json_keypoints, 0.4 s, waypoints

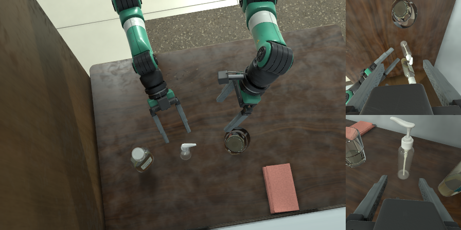R 532 -100 62, 80 24 -55, 28 -96 0, 64. L 545 37 249, 17 -42 -89, 98 2 17, 80. Camera 829 -91 1245, -29 -1 -96, 16 99 -6
{"right": {"points": [436.0, -128.0, 127.8, 520.5, -59.4, 62.1, 544.2, -140.0, 62.0]}, "left": {"points": [524.4, 87.7, 356.1, 593.7, 38.4, 257.8, 495.3, 36.2, 240.3]}}

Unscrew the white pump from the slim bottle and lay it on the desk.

{"right": {"points": [501.9, -114.1, 105.3, 583.3, -41.9, 39.5, 610.5, -121.4, 39.5]}, "left": {"points": [525.1, 87.9, 355.9, 594.0, 38.4, 257.4, 495.5, 36.2, 240.4]}}
